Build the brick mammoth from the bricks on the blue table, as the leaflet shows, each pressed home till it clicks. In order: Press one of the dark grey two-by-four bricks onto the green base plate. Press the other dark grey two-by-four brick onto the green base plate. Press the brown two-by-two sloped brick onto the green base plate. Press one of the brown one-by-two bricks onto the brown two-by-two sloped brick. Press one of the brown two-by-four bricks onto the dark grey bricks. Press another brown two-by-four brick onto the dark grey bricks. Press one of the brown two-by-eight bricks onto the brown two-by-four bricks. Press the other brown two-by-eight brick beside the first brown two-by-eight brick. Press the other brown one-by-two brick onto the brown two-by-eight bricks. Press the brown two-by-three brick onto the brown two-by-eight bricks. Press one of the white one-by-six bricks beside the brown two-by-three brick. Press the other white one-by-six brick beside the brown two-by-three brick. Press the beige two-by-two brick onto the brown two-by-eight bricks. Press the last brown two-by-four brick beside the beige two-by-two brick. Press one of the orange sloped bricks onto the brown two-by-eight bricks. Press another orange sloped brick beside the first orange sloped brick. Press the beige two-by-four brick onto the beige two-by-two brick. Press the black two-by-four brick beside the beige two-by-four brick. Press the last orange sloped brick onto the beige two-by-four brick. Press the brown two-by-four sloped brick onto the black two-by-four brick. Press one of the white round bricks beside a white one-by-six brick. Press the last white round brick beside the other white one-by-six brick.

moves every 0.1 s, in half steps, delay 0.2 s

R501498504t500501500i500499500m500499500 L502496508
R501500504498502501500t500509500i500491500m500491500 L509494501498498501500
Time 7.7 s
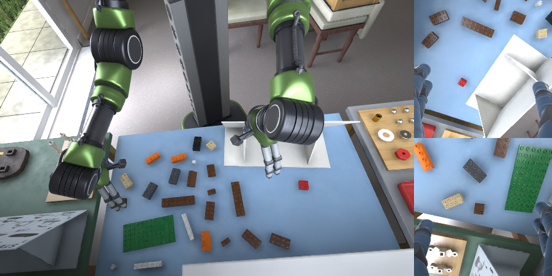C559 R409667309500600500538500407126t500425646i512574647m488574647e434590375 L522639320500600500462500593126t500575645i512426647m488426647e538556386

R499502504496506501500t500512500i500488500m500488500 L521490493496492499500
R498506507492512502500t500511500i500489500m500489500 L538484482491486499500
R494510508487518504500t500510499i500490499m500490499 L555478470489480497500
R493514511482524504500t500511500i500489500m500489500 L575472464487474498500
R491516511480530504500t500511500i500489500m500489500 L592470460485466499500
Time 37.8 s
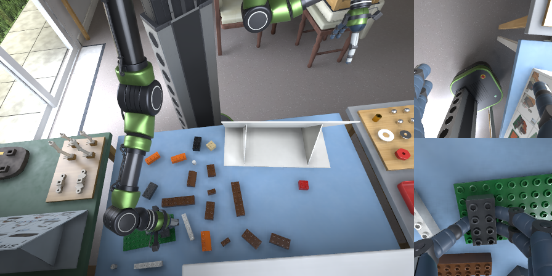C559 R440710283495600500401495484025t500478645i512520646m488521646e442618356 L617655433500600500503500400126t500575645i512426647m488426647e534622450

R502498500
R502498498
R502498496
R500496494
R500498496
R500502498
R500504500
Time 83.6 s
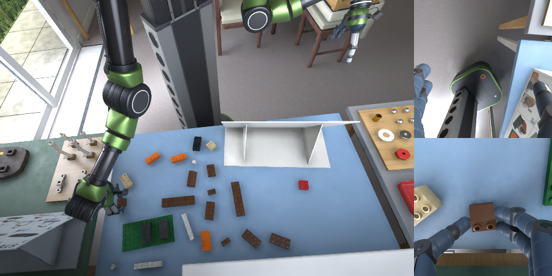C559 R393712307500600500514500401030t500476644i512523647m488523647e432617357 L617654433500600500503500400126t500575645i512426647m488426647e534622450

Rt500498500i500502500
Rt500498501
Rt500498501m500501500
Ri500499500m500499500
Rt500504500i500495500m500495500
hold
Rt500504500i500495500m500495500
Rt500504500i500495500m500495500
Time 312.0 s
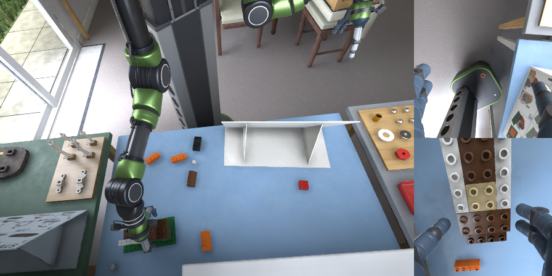C559 R434696278500600502486498599085t500448646i512550647m488550646e446617377 L617649433500600500503500400126t500575645i512426647m488426647e534617450

R500434502e500444502 L498436502e502444500
R498438502e500442500 L498440502e500442500
R498454500e500444496 L498454502e498444500
hold
R500488500
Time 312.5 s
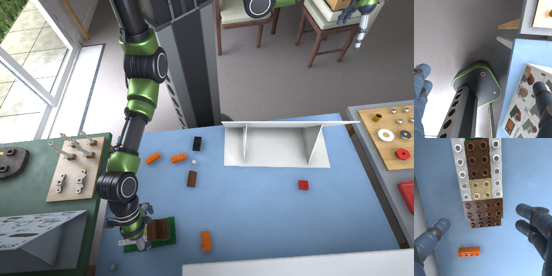C559 R434685279499600502486498599085t500448646i512550647m488550646e446608377 L617638433500600500503500400126t500575645i512426647m488426647e534608450

hold
L500496502
hold
hold
hold
R501498510500494500500
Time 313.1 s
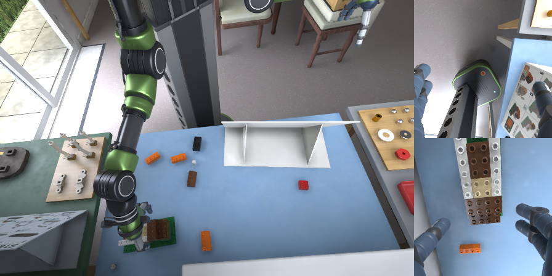C559 R434683278499600502486498599085t500448646i512550647m488550646e446603376 L617635433500600500503500400126t500575645i512426647m488426647e534603450

R503496518500490500500
R508498530500484500500
R510500538500480498500
R513500547500472498500
R513500557500466498500
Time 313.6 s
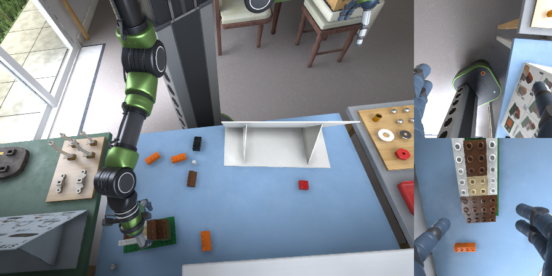C559 R434682281499600502480498598085t500448646i512550647m488550646e447603378 L617635433500600500503500400126t500575645i512426647m488426647e534603450

R516500567498460500500
R516502575498456500500
R516506577498452500500
R514510579500450498500
R514514579500450498500
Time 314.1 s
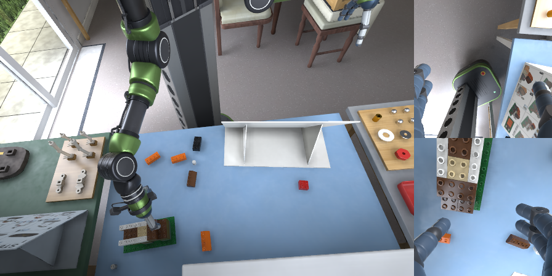C559 R437683293499600501457499590085t500448646i512550647m488550646e449603388 L617635433500600500503500400126t500575645i512426647m488426647e534603450

R514514579500450498500
R514514577500450500500
R514514577500450500500
R514514577500450500500
R512514577500450498500
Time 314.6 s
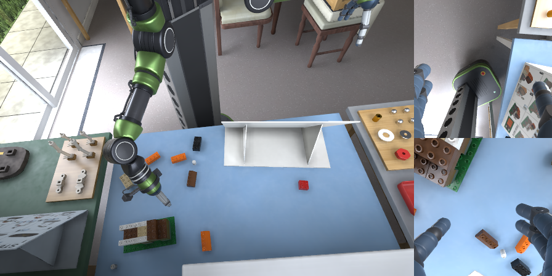C559 R440685308499600501429499570085t500448646i512550647m488550646e452602398 L617635433500600500503500400126t500575645i512426647m488426647e534603450

R510512576500450498500
R510510572500450498500
R510512574500450498500
R510514576500450498500
R510514578502450498500
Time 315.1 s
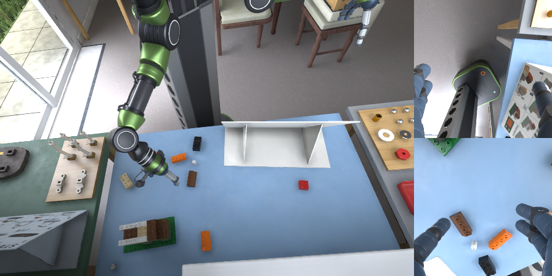C559 R443688323499600500409500542085t500448646i512550647m488550646e456601405 L617635434500600500503500400126t500575645i512426647m488426647e534603450

R512512577502450500500
R512512577502450500500
R512514577500450500500
R512520577500450498500
R512528573500450498500
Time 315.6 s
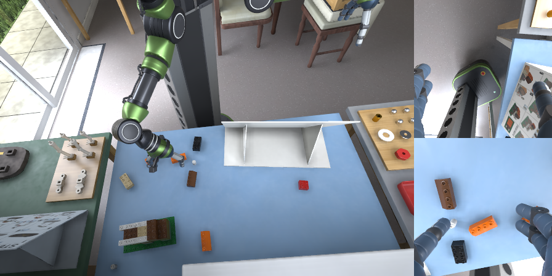C559 R445690336500600500401500513085t500448646i512550647m488550646e460599410 L617635434500600500503500400126t500575645i512426647m488426647e534603450

R511540565502456500500
R511552556502462500500
R508554540502472500500
R505552528500482500500
R503544516500490500500
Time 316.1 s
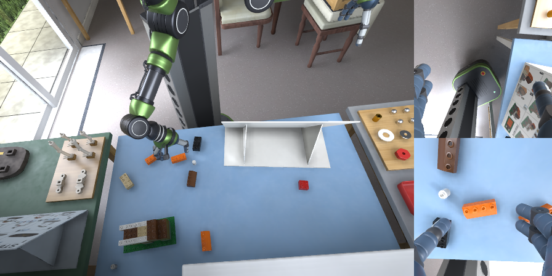C559 R447697350500600500402500481085t500448646i512550647m488550646e462597414 L618635434500600500503500400126t500575645i512426647m488426647e534603450

R501534510500494500500
R500522504
hold
hold
hold
